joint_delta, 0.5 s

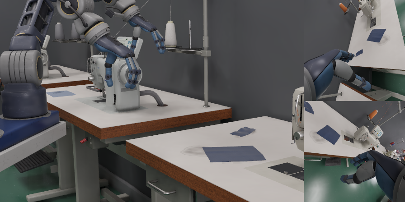R joints -17 2 -16 127 0 14 1, 628 -115 989, 0 0 -100, 100 0 0, 45, tips 17 7 105, 19 63 108, 2 66 107, -12 60 104. L joints 106 49 112 124 -63 49 31, 574 280 1035, 0 0 -100, -100 0 0, 81, tips 13 10 103, 18 -89 104, 3 -89 105, -11 -90 102. Torso joints 453. Camera 1007 -1174 1149, -27 94 -18, 96 27 -3

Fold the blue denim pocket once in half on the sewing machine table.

R500500500500500500500483t500500500i498483498m501484498r504475489
